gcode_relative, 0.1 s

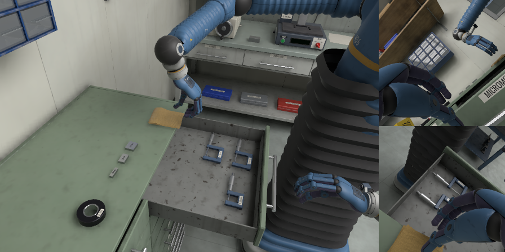R 637 229 164, 29 -15 -95, -96 1 -29, 32, tips 15 19 144, 23 65 142, 6 65 142, -10 67 137. L 217 448 101, 84 0 -54, -54 -1 -84, 39, tips 15 -14 144, 22 -69 142, 6 -69 142, -10 -69 137. Camera 428 1007 702, 18 -77 -61, -96 -26 5

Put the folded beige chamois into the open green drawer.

T1 G91 G1 X1.6 Y-1.4 Z-9.5 A0.0 B0.0 C0.0 S31.8
